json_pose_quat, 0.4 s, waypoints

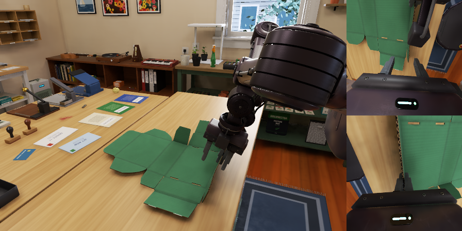R 447 -2 899, 33 0 -95, 95 -1 33, 3. L 433 154 998, 29 0 -96, -96 0 -29, 53. Base. Camera 294 760 1416, 38 -83 -40, -91 -41 -1
{"right": {"position": [0.447, -0.002, 0.899], "rotation": [0.117, 0.700, 0.695, 0.116], "gripper": 0.003}, "left": {"position": [0.433, 0.154, 0.998], "rotation": [0.101, -0.701, 0.699, -0.103], "gripper": 0.053}, "base": [0.000, 0.000, 0.000]}

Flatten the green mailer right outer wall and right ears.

{"right": {"position": [0.447, -0.003, 0.899], "rotation": [0.118, 0.700, 0.695, 0.115], "gripper": 0.033}, "left": {"position": [0.429, 0.153, 0.995], "rotation": [0.103, -0.700, 0.699, -0.104], "gripper": 0.045}}
